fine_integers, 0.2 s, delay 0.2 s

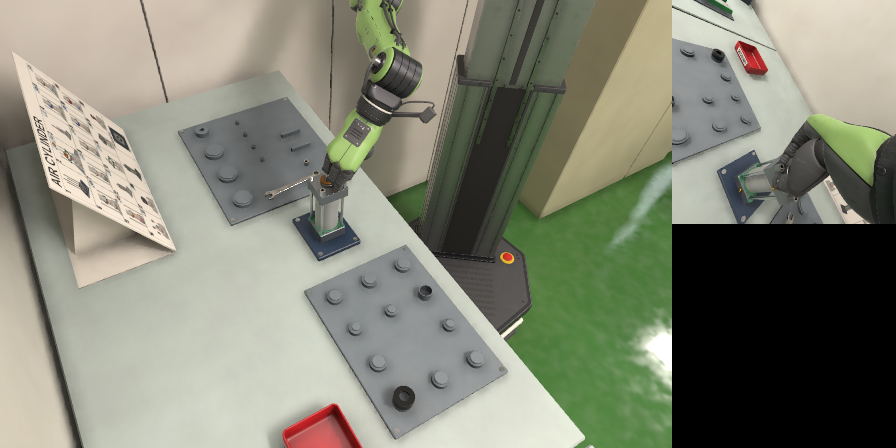R 380 -374 160, -16 -19 -97, 88 -48 -5, 8, tips 15 30 124, 15 63 125, 6 44 71, -10 40 64. Base. Camera 1085 -334 881, -64 -5 -77, -11 99 3
38033,-37429,15969,26092,15643,-3599,793,1458,3041,12443,1526,6260,12530,635,4409,7120,-1002,4048,6377,0,0,0

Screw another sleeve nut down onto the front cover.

38172,-37335,15889,24060,17387,-4090,814,1483,3039,12470,1483,6313,12565,595,4395,7345,-1002,4071,6525,3,0,7
